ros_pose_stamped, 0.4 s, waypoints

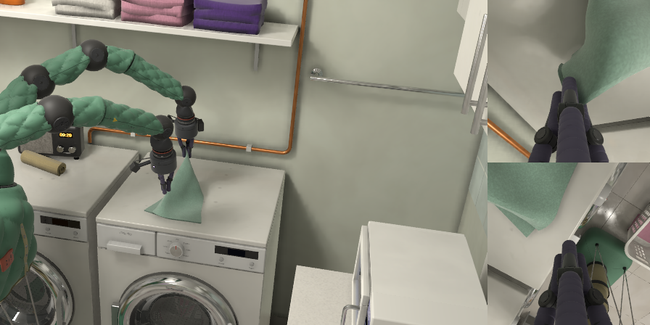R 509 370 998, 0 22 -98, 87 -48 -11, 7. L 507 653 1001, 0 20 -98, 0 -98 -20, 9. Camera 998 -1273 1916, -13 89 -43, 98 17 6
right_pose: {position: {x: 0.5090, y: 0.3697, z: 0.9980}, orientation: {x: -0.860, y: -0.499, z: -0.054, w: 0.096}}
right_gripper: {position: 0.0075}
left_pose: {position: {x: 0.5072, y: 0.6527, z: 1.0008}, orientation: {x: -0.995, y: -0.002, z: 0.000, w: 0.100}}
left_gripper: {position: 0.0093}

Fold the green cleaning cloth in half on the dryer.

right_pose: {position: {x: 0.5089, y: 0.3655, z: 0.9965}, orientation: {x: -0.857, y: -0.498, z: -0.065, w: 0.114}}
right_gripper: {position: 0.0155}
left_pose: {position: {x: 0.5068, y: 0.6460, z: 1.0159}, orientation: {x: -0.993, y: -0.002, z: -0.002, w: 0.121}}
left_gripper: {position: 0.0074}
